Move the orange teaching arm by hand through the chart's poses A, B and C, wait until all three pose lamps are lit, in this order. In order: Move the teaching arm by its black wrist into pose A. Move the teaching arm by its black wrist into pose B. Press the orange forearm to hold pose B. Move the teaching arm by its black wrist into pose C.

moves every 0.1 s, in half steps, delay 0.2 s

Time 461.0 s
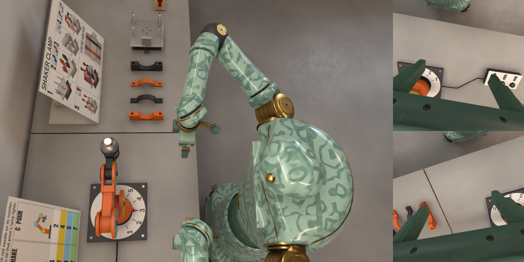C566 R513768361499600500499500400110e532719430 L516765274500600500498500400110e529731206

hold
B499498500
B498493500
L502498501 B497487500
R502500504 L502498504 B495480500
B492473500
B491468500
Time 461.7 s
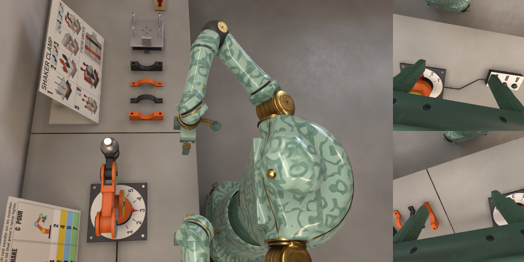C566 R514768367500600500499500400110e534719436 L518765279500600500498500400110e531731212

B490463499
B488458499
B487455500
B487451500
B486449499
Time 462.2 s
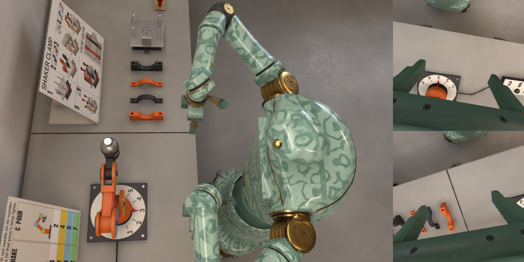C566 R521768388500600500499500400110e541719457 L524765301500600500498500400110e537731234

B485448499
B486448500
B486448500
B486449499
B486452499
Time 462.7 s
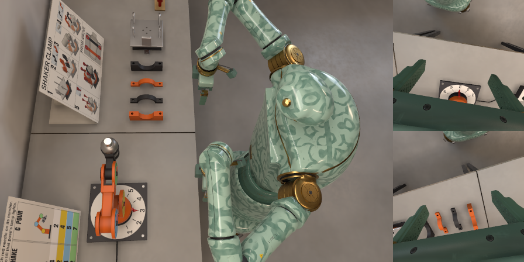C566 R529768417500600500499500400110e549719486 L533765330500600500498500400110e545731262

B488456500
B489458500
B490463500
B491469499
B493475499
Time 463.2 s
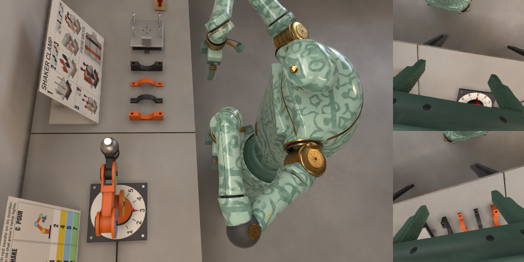C566 R537768442500600500499500400110e556719510 L540765354500600499498499400110e552731286

B495481500
B496488500
B498494500
hold
hold
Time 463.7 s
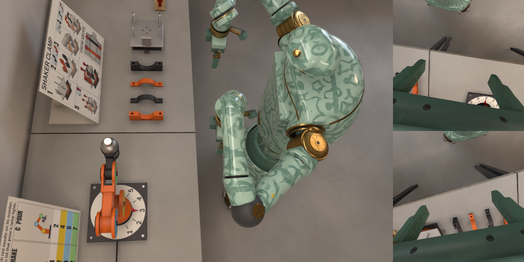C566 R540768451499600500498500400110e560719519 L543765364500600499497499400110e555731296

hold
hold
L486510505512500491460
L467522510526500482460
L457526523544498478465
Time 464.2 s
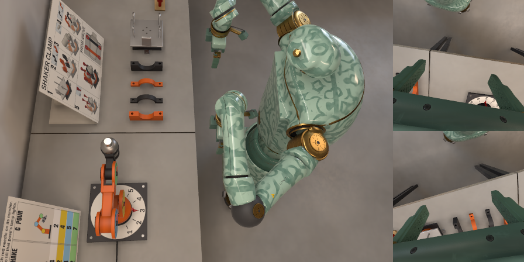C566 R540768451499600500498500400110e559719519 L541766364503600503497503400102e555733295

L458520536559496479500
L463506542565490481500
L468494546565484481500
L469484544563478480500
L467476540563474480500
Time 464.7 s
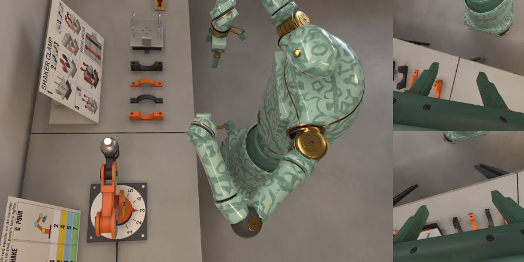C566 R540768450499600500498500400110e559719519 L530769373519582553509553415067e559752290

L464468533561470479500
L459464527558466477500
L454462520557464475500
L452460513554462476500
L446462504551458473500
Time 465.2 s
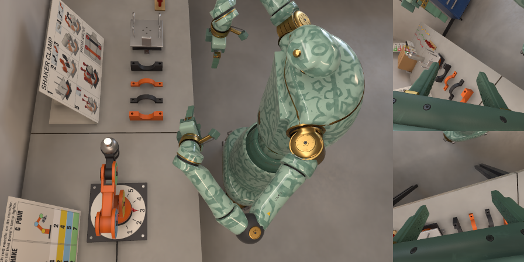C566 R540768450500600500498500400110e559719519 L519761382509537592542583463067e565768288

L441464498549456472500
L437466490549456472500
L437472484548454471500
L435478476545452471500
L434482467542452472500
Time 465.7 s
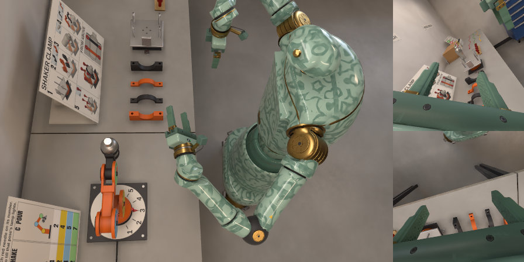C566 R539768450500600500498500400110e559719519 L502752380473494596566571523067e573781289

L435490463539452472500
L442496463533454473500
L450496464531456476500
L456500459527458481500e489410469
L455510448525454477500e488440486
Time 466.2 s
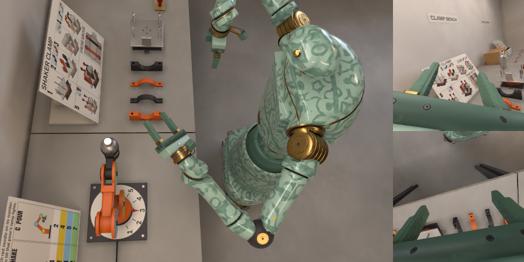C566 R540768450500600500498500400110e559719519 L485750371432478570560538570067e575774284

L452518441525450474500e484468498
L454528435522444471500
L460532434520442470500
L471532440518446473500
L480530447513454477500
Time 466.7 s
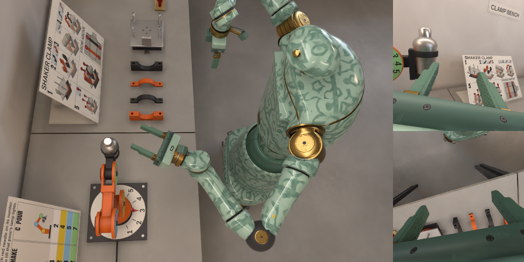C566 R540768450500600500498500400110e559719519 L473756354404486525524509597067e571766284

L488522460508464483500
L493514472504474488500
L498508486503486492500
hold
hold
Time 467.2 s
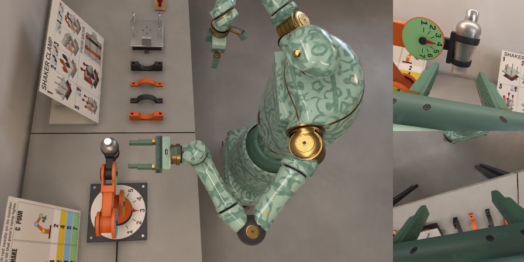C566 R539768450500600500498500400110e559719519 L469762344400500495495500600067e566769288

hold
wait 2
L502496501
hold
hold
L502498501
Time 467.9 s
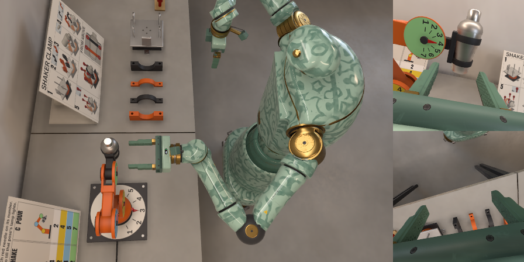C566 R540768450500600500498500400110e559719519 L469761344400500495495500600067e566769288

hold
L497500500
L469508501
L440514502
L433510502
L443502499
L464494498
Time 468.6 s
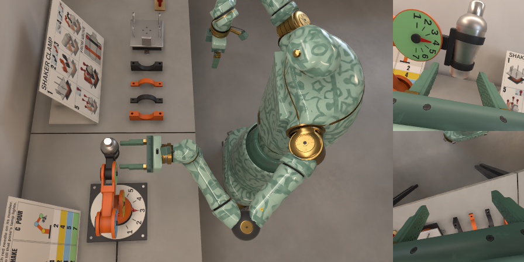C566 R539768450500600500498500400110e559719519 L458763344400500495495500600067e561770293

L483490499499500502493
L493488500
L498488499
hold
L501494498
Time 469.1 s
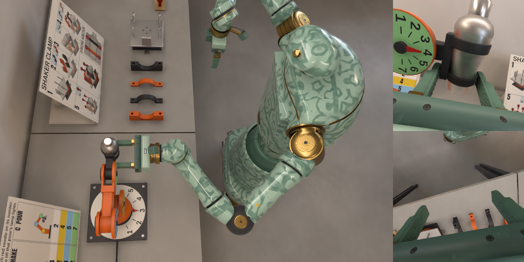C566 R539768450500600500498500400110e559719519 L453762344400500495495500600060e558769295

L501494498500500500479
hold
L502498504
L501506521
L503518542503502500500
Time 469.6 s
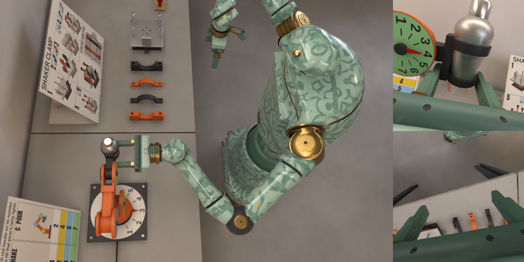C566 R539768450500600500498500400110e559719519 L453761344400500495495500600055e558769295

L509530564498504499500
L518540579496508499500
L531542587494516498500e495518516
L546542588491524498500
L563538589493530500500
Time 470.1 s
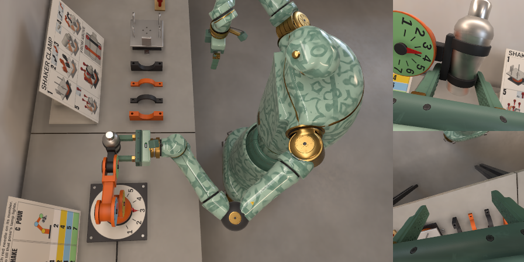C566 R539768450500600500499500400110e559719519 L454768354400499498498502600056e555773300

L579534591497534498500
L594528587500536497500
L604526578502538497500
L603524563502534497500
L592522551502528497500
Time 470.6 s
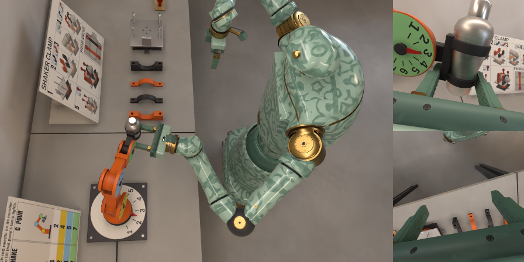C566 R539768450500600500498500400110e559719519 L473776371404499529529503596056e563775293

L575518540501522498500
L558514529501516498500
L532508514
L512502504501504498500
L505502504
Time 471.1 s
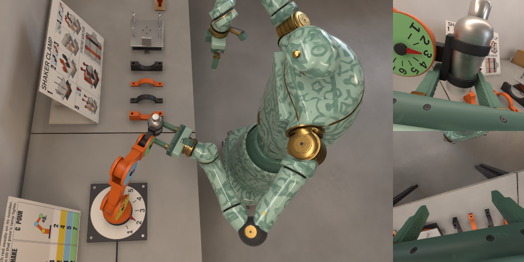C566 R539768450500600500498500400110e560719519 L486779375410499544544501590056e570775288

hold
L505502504500502497500
hold
hold
L505502504500502500514
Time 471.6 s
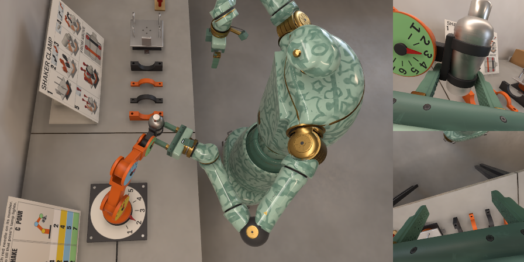C566 R540768450500600500498500400110e560719519 L487779375411500545545500589055e571775287

L505502504500502500512
hold
hold
hold
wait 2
L500506497
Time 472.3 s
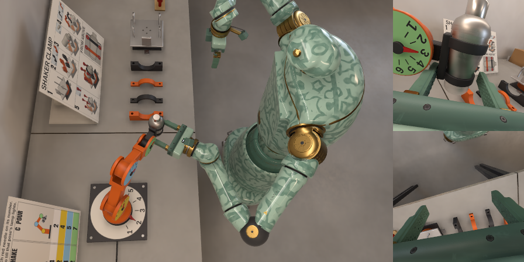C566 R540768451500600500498500400110e560719519 L487779376411500546546500589067e571775287

L501514496497500500500
hold
L502504501
hold
L502500501
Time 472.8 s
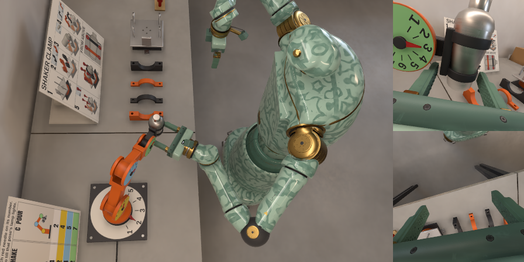C566 R539768450500600500498500400110e559719519 L487781375411500546546501589067e571775287

hold
hold
hold
L501500498
hold
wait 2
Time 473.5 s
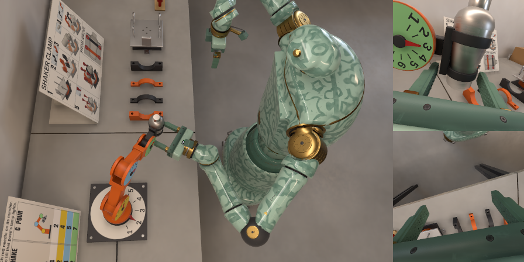C566 R540768450500600500498500400110e559719519 L487782375411500546546501589067e571775287

hold
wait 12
L500490500
L497482500502498501493
L497484500
hold
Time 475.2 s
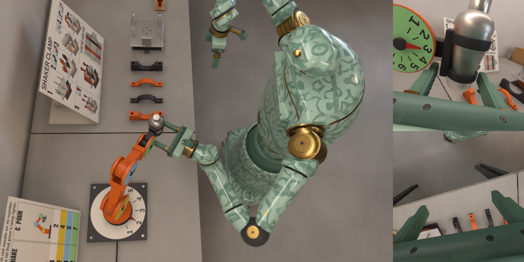C566 R540768450500600500498500400110e559719519 L487780375411500545545501589060e571775287

hold
L501496498499500502478
hold
hold
hold
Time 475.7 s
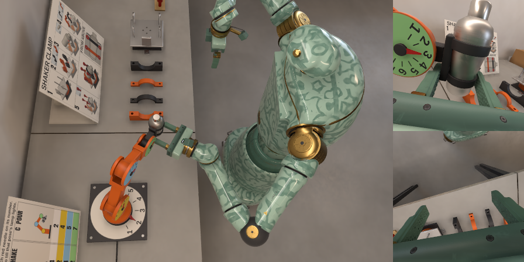C566 R539768450500600500498500400110e559719519 L486779375411499545545501589055e571775287

L498496499500500500500
L478480496504492498500
L452460493508484496500e463488522
L429442491511474496500
L416436488516468495500
L405430480521462496500
L399424468524458498500
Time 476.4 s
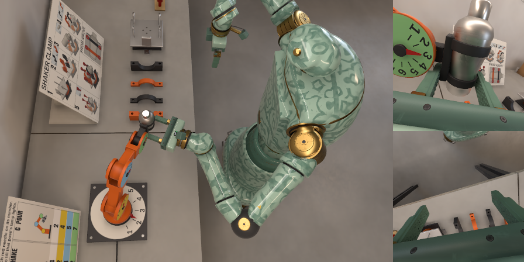C566 R540768451499600500498500400110e560719519 L474770377404501529529487595055e559775296

L398424455526456499500
L404426441526454502500
L410428426528454503500
L417430414528452506500
L428432400530450508500
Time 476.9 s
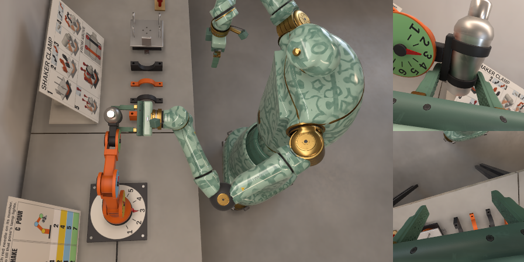C566 R540768451499600500498500400110e560719519 L449751370400501491492460591055e544773318

L443434391533450510500
L466432383535454514500e479458534
L490430381539460518500e486460515
L514428383544470521500
L532426389549478525500
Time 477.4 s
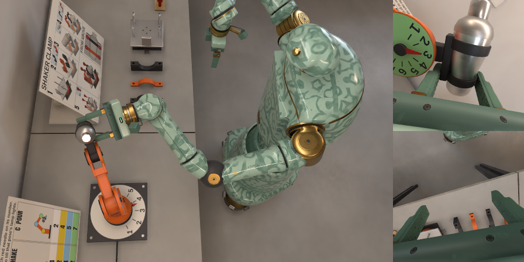C566 R539769451500600500498500400110e559719519 L436732346411499455469429563055e536764330

L541428403551484529500
L544436416551490529500
L545442421551492529500
L547444422551492529500
L547448422550492531500
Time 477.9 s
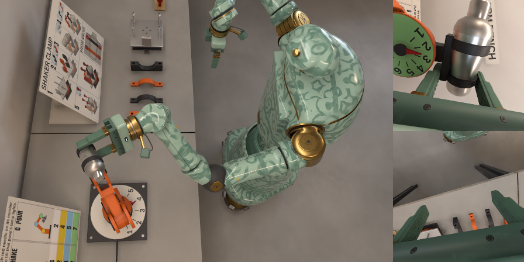C566 R539769451500600500498500400110e559719519 L445714325415499448492401514056e538764326

L545452421550494531500
L542462426545494530500
L540474435539494525500
L538484451528494519500
L534488466517494513500
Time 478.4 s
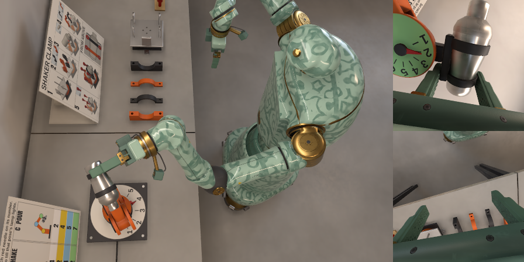C566 R539768451500600500498500400110e559719519 L455703308416501446520408467056e538764325

L523492483507496508500
L515496494499496504500
L511496499
hold
hold
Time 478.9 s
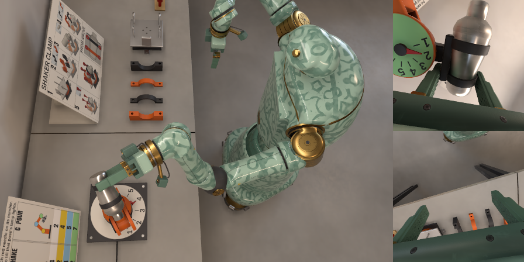C566 R539769450500600500498500400110e559719519 L458702304416501446526413458056e538765325

L508498499
L504498498496496502514
L503498500496496502511
L500506500496498499500
hold
L499504502498500499500
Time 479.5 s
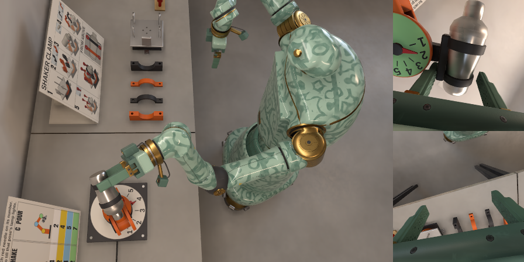C566 R540768450500600500498500400110e559719519 L458701304417500444528413459066e538765325

L497500508497504500500
L493494515497508500500
L495496514499506502500
hold
L502498501
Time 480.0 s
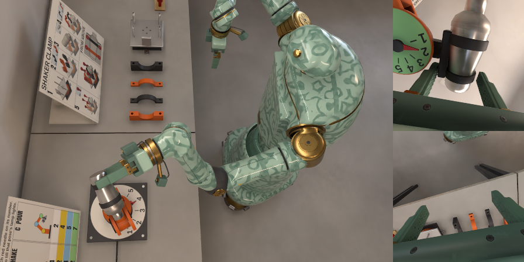C566 R539768450500600500498500400110e559719519 L457701306415499447527413459067e538764325

hold
hold
hold
hold
hold
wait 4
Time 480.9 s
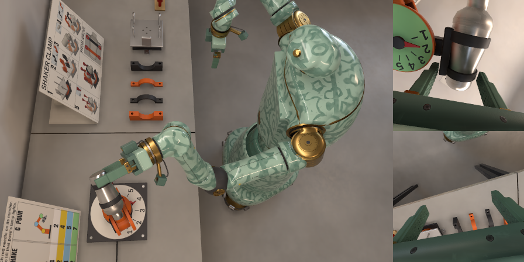C566 R540768450500600500498500400110e559719519 L457701306415498448527413459067e538765325

L505506494501502498500e505504486
L506512489504504498494
L504508488
L503504492
L501502496498500499500
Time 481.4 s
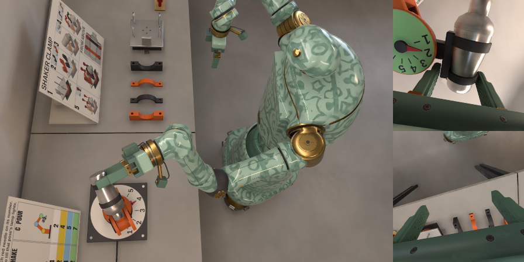C566 R540768451500600500498500400110e559719519 L457702305414500449526413457060e539765323

L501502496498500499478
hold
L501500498497500498500
L495500506488500493500
L489500517475500486500
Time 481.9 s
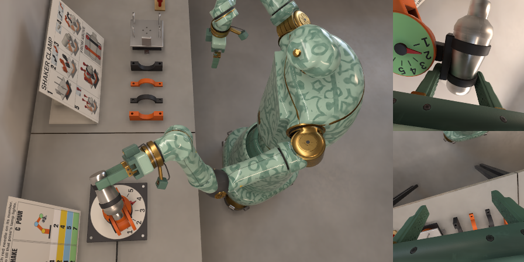C566 R540768451500600500498500400110e559719519 L457702305414500450525413457055e539765323

L480496535465500480500
L473494552458500476500
L464504570452502471500
L456518587444504467500
L448534604443506466500
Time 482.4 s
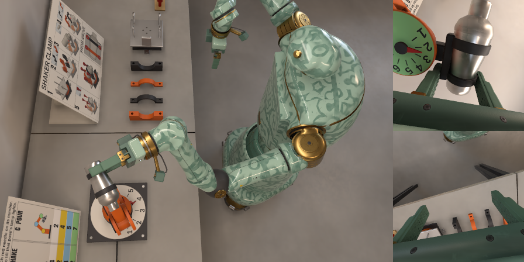C566 R540768450499600500499500400110e559719519 L452703314415500448505400492055e538761323

L442544615443506466500
L444552619444508465500
L452564619444510467500
L466574617443514469500
L481580614443518469500
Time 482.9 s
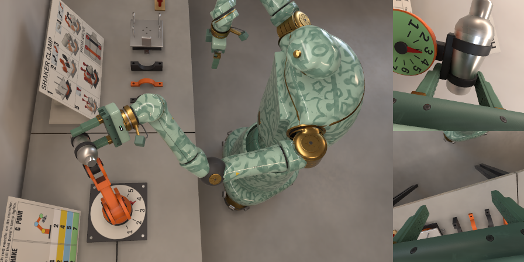C566 R539768450499600500498500400110e559719519 L437718340414499450472417548056e534757333

L499586610442522473500
L517590603443526476500e509534484
L532594590441528478500
L546596578440530479500
L554598567439530484500
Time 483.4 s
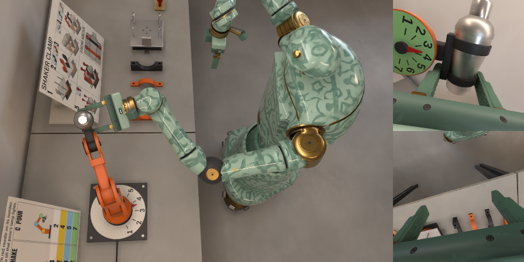C566 R539768450500600500498500400110e559719519 L437742363405499469471467590055e536765331

L560602556440530487500
L566602543437530490500
L569602528438528493500
L570600514437528497500e536502434
L571594499434528500500
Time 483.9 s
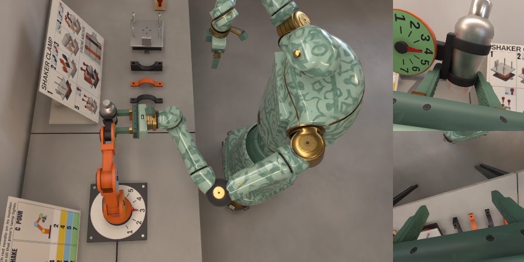C566 R539768450500600500498500400110e559719519 L452769374400498497497528596055e545771313

L568580484435526503500
L563568473434526507500
L558552464435526513500
L550536458434524517500
L539520452434522520500
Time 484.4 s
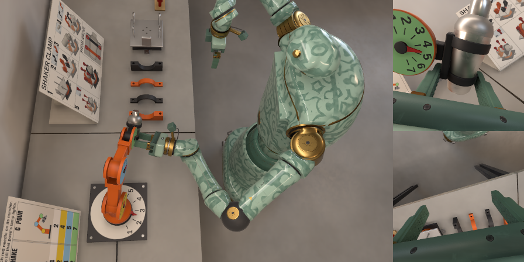C566 R539768450500600500498500400110e559719519 L468788366403499525515578560056e557766294

L530508448437520523500
L519498449435516526500e537462465
L509490452435510529500e527464475
L501482456437506530500
L496476459436504531500
